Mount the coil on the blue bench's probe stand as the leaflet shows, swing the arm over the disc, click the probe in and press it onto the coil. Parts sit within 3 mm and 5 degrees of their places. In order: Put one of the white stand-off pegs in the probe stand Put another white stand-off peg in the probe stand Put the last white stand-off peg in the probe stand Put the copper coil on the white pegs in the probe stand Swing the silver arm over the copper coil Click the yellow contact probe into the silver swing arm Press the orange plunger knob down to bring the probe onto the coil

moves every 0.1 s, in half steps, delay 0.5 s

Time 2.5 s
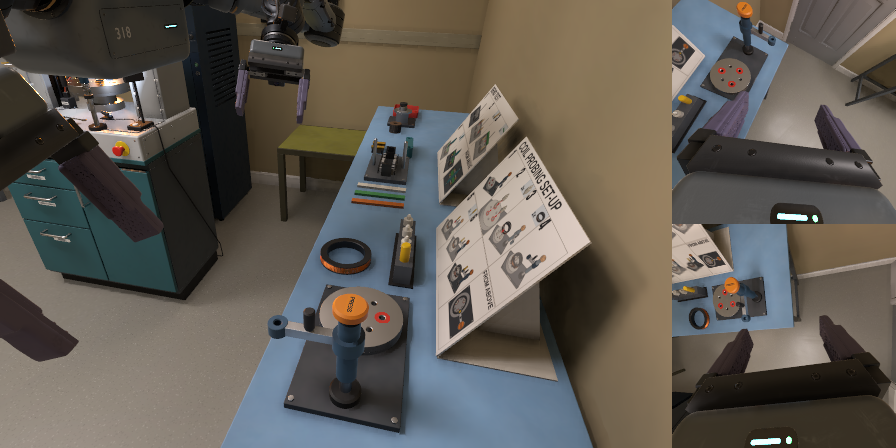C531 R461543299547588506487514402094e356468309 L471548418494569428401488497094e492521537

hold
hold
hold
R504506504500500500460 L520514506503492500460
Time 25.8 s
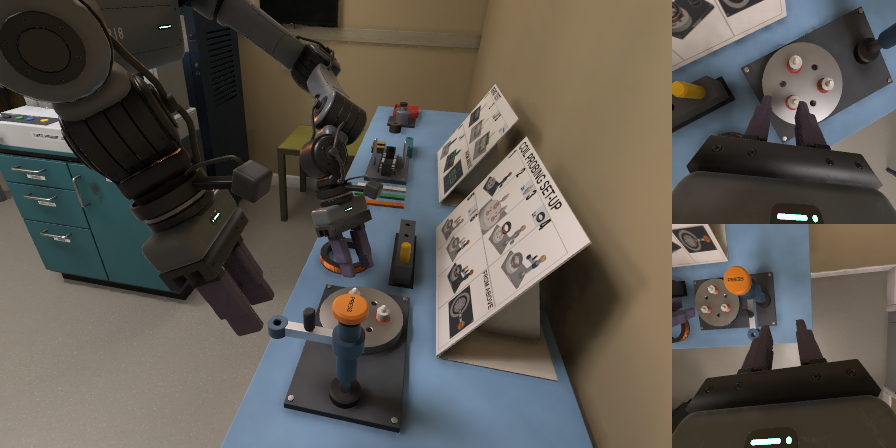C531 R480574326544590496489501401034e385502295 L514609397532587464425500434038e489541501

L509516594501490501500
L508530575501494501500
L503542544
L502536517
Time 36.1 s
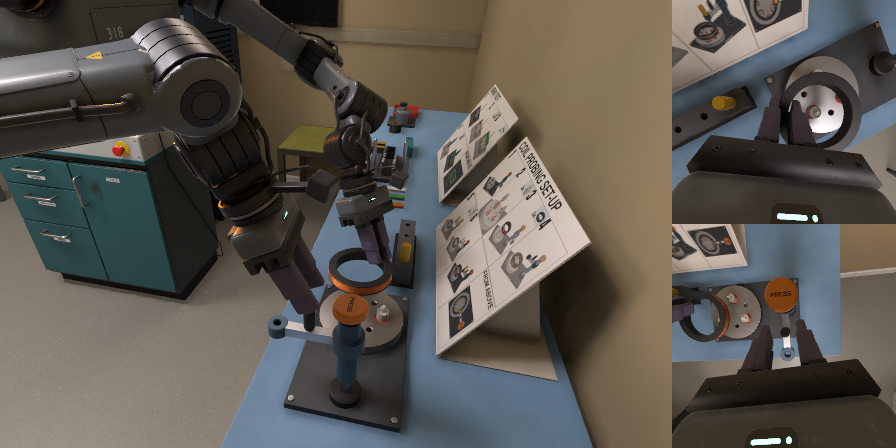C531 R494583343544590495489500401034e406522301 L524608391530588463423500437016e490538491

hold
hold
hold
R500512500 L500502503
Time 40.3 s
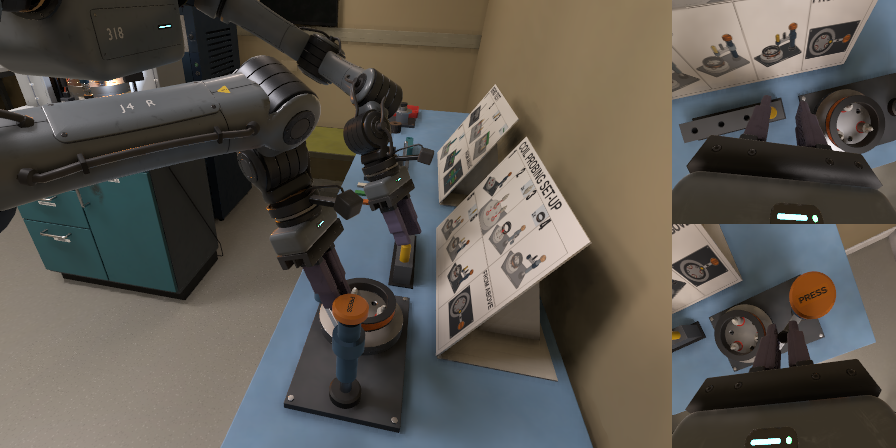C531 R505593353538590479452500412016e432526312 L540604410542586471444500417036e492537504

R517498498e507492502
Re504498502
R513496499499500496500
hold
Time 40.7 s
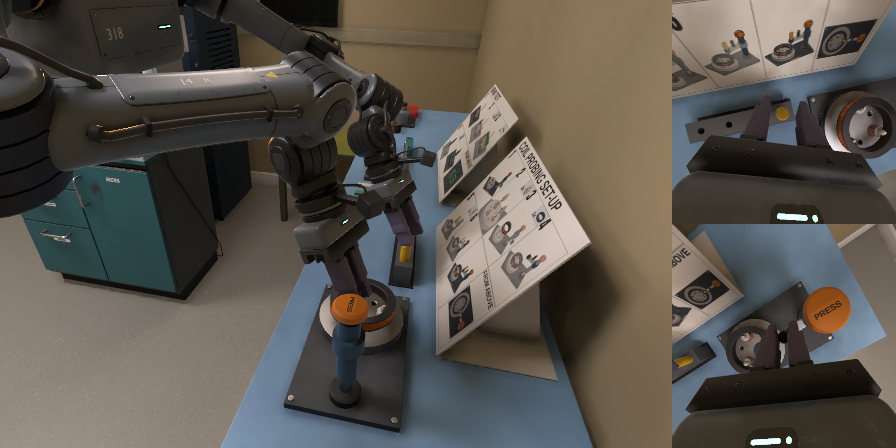C531 R511593353535590476443500418016e440520315 L540606411542586471444500417036e491537505

hold
hold
hold
L507496499
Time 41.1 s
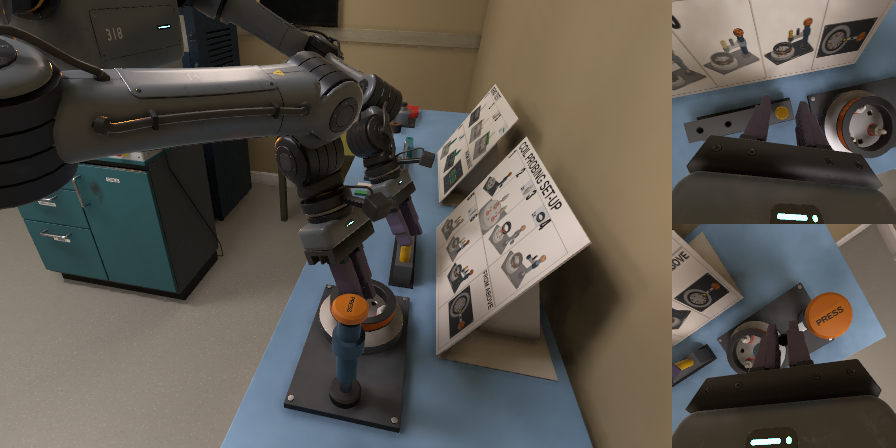C531 R511593352535590475443499418016e441520315 L540606411542586471444500417036e491538505

L508496500
hold
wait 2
L503518500
L503536497
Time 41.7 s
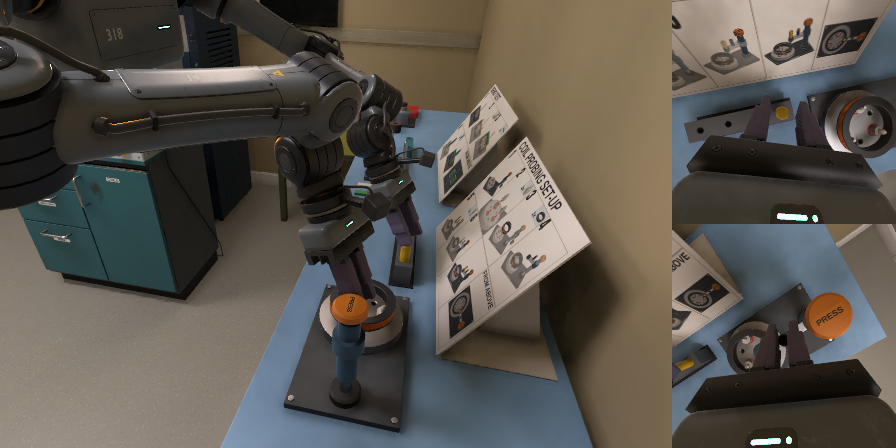C531 R511593352535590475443499418016e441520315 L541605411542586471444500417036e491537505

L501542499
L504532499500498497500
L503520500
hold
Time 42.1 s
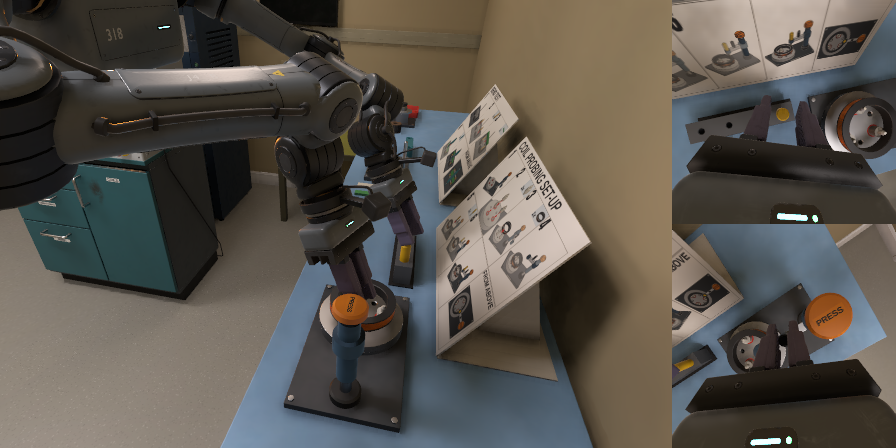C531 R511593352535590475443499418016e441520315 L541607411542586471444500417036e491538505

hold
R510496502500500497514 L504498502500500500473
R510496502500500497509
hold
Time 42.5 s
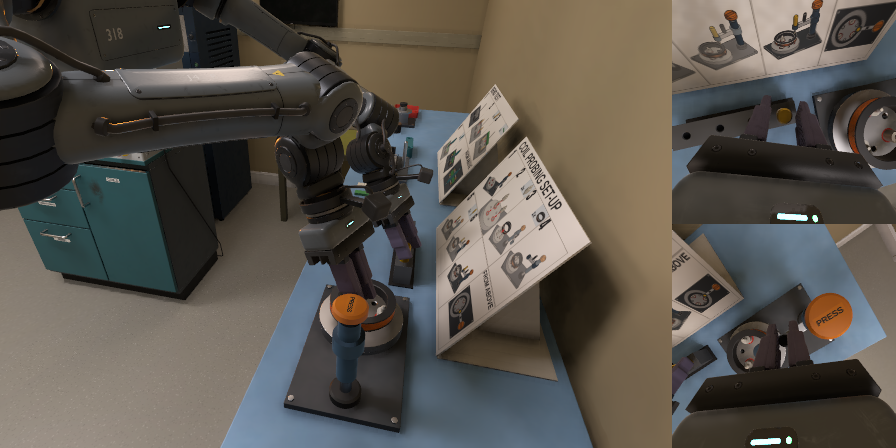C531 R511593352535590475443499418016e441520315 L541615411543586472445500417036e490540504

hold
hold
hold
R501502501
hold
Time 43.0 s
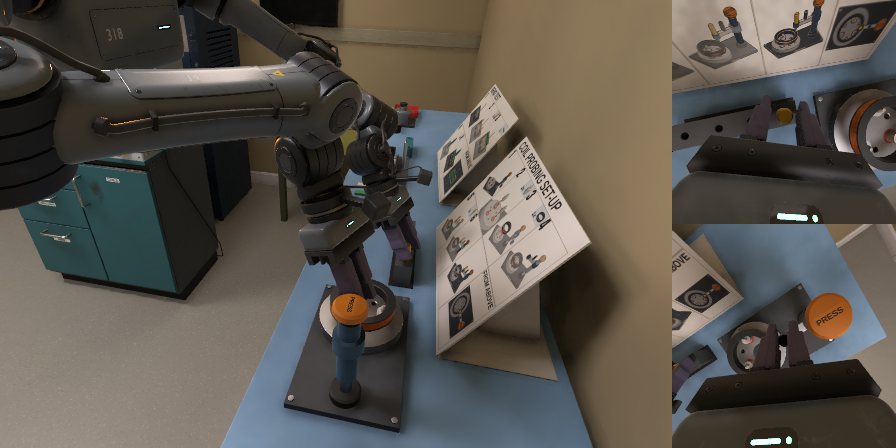C531 R512593352536590475443500418026e441520315 L541614411543586472445500416036e490540504

R500496500 L500496503
R499476501e507472496 L500476503
R499452499e511446492 L501450501
R497430486500498500500e502428482 L497428494
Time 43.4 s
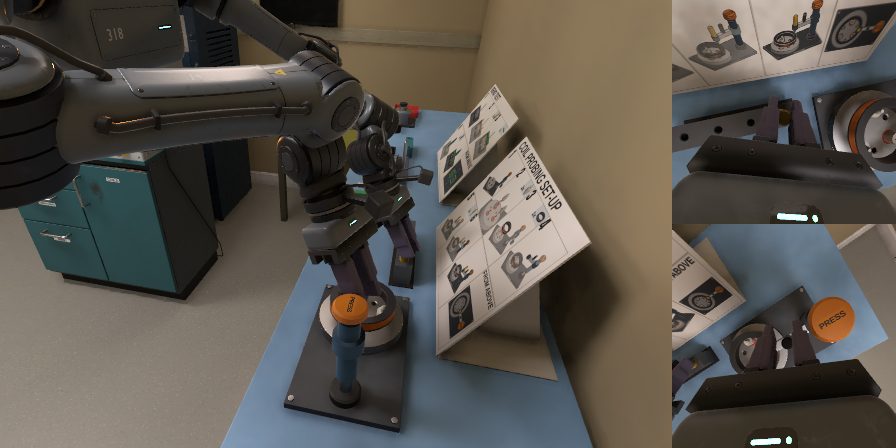C531 R513593352536590475443500418025e441520315 L541614411543585471445500417019e490540504

R492422472500494500537e484420471 L490418487
R487436457499484499500e456436459 L482414467
R481462451499474499500e430470453 L471416450
R477486456500468497500e415490451 L463422438500502500500
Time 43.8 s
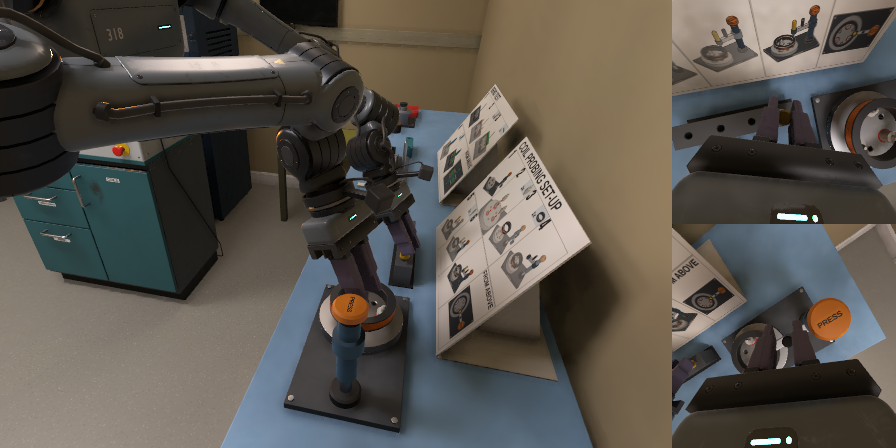C531 R513587352536590475443500418025e442514314 L541609411544585471445500416019e491539504

R480498461500466494500 L460430433500506500500
R482500464499466496500 L458444424501508501500
R482500464499466496500 L454458417501510501500
R481500463500466494500 L448472411500514500500
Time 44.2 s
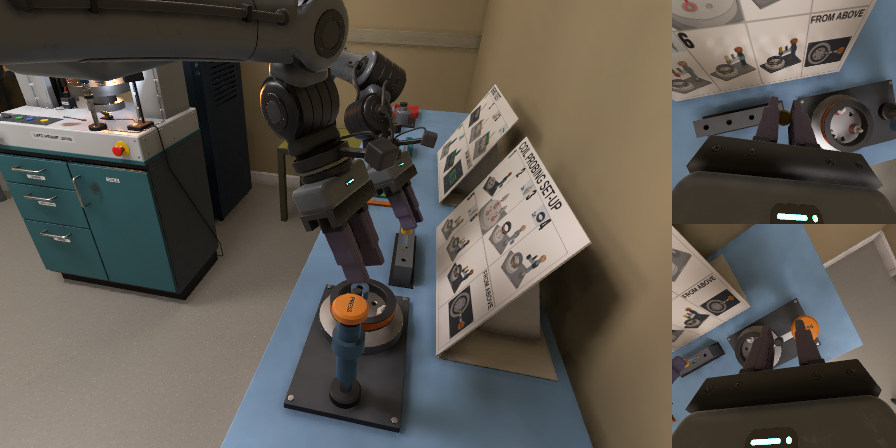C531 R509574343541589480456500410053e433501306 L536588403543585471445500417019e493534499

R478500463500468494500 L447482410500514500500
R480500464499468496500 L447488410500514500500
R482500467497468494500 L451494414500512500500
R485500473500474494500 L463512436500508500500
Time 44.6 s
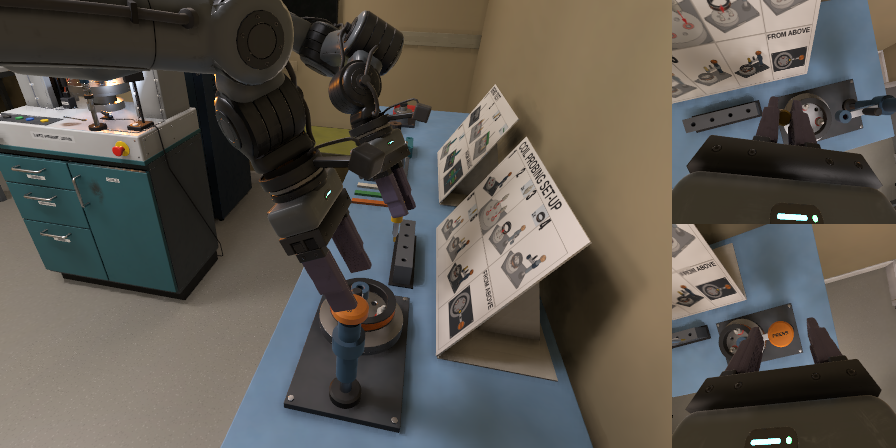C531 R506574336547588489477500403062e415501299 L528578388541586469440500420019e494528483

R486502480500480497500 L475524460
R496500490 L490520484
R500500497 L499510496
L501502501
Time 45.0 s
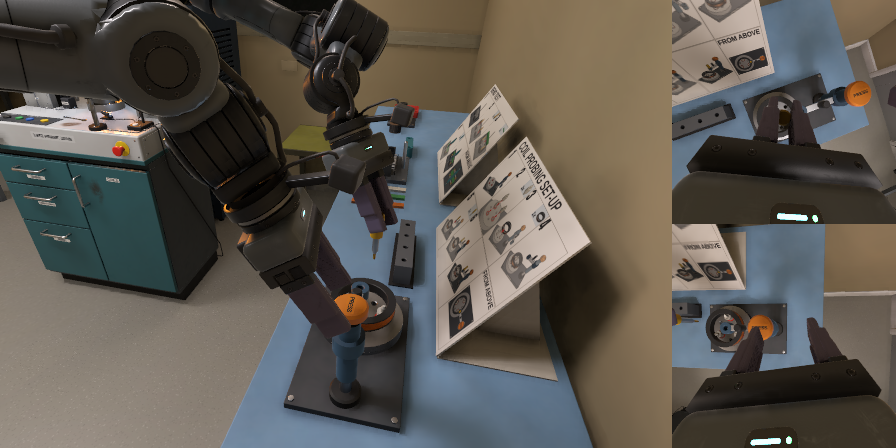C531 R502574328552586501502500400062e400500295 L517575369538586466432501427019e490524466

hold
hold
hold
hold
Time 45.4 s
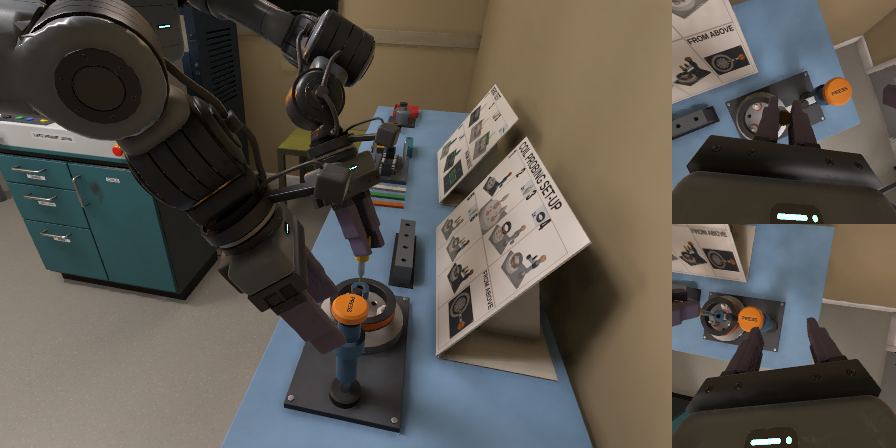C531 R500574325553585505511500401062e395499295 L514579363538586465431501427019e488525462

hold
R500502500 L497502500
Le497512503
L499502501
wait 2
R503504514502490496500 L500506497
R505510531502480493500 L503512494
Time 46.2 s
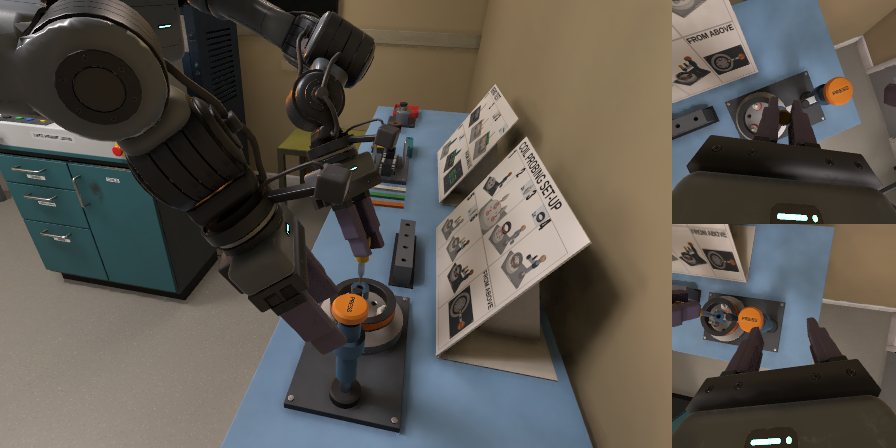C531 R500574325553585505510500401062e395499295 L513579363538586465431500427019e488525462

R508516543503474492500 L502516496
R513518551503470489500 L501518499
R521532551503472489500 L500518500
R529546547503476492500 L499518501
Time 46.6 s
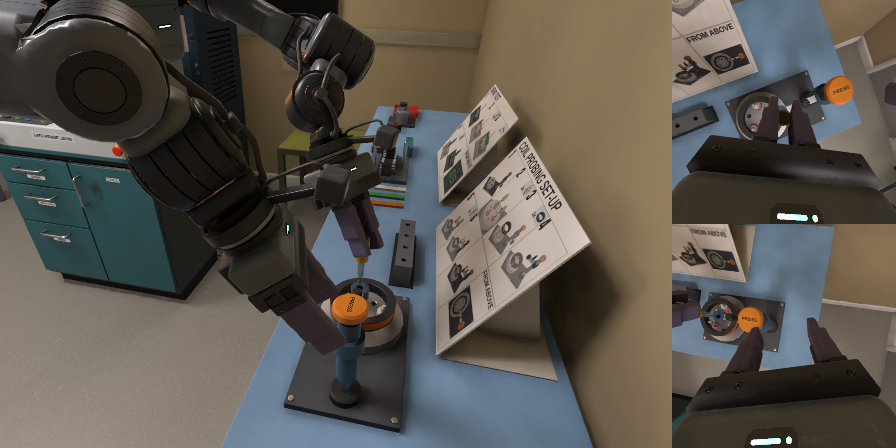C531 R500575327554584508516500401062e395499295 L514580363537586465431501428019e487526462

R530546532502486496500 L501516501
R527538516 L501514501
R514522506
L500506500499500499500
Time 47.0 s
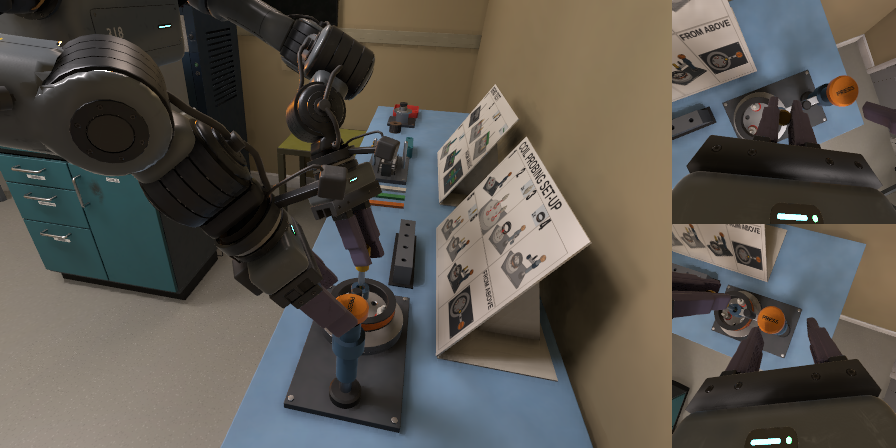C531 R503579337556580520534500406062e397502295 L514584363537586465431500428019e487527462

hold
R500500500500500500472
hold
hold
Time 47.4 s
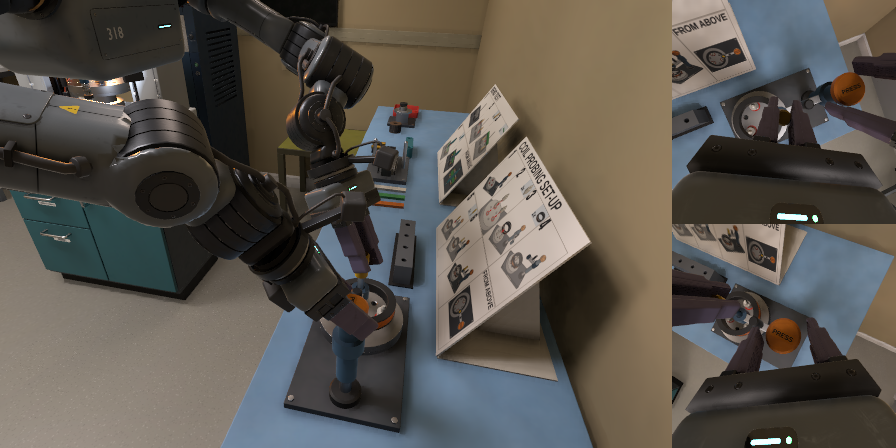C531 R508588341557579524539500408062e404506297 L514586363537586465431500428019e487528463

hold
hold
hold
hold
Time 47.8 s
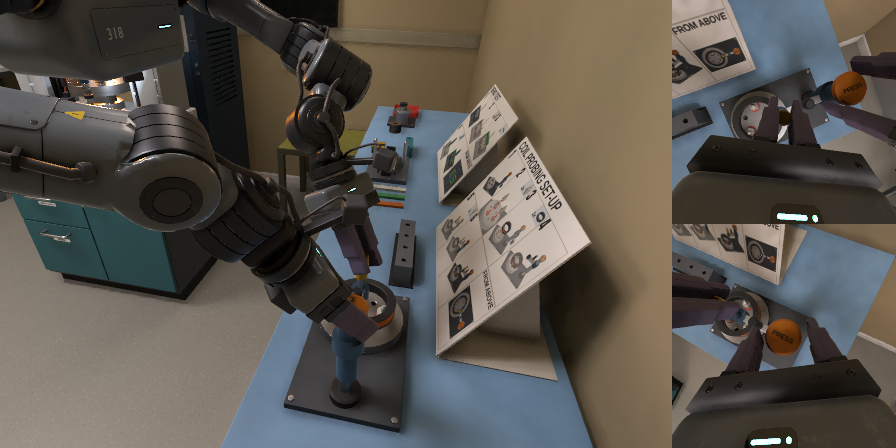C531 R508588341557579524539500408062e404506297 L514587363538586464431500427019e487528463

L503510500
L503522500
L503528500
L501534501
L501534501
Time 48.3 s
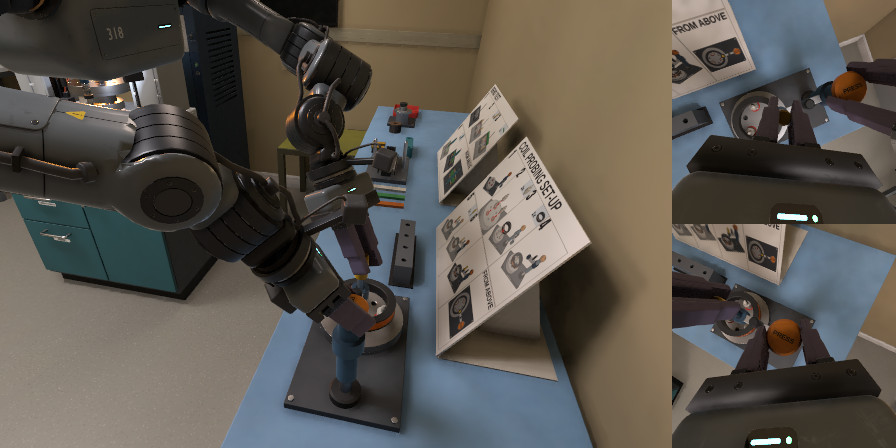C531 R508588342556579524540500408045e404506297 L514587363538586464431500428019e487528463

L501532501
L501524501
hold
hold
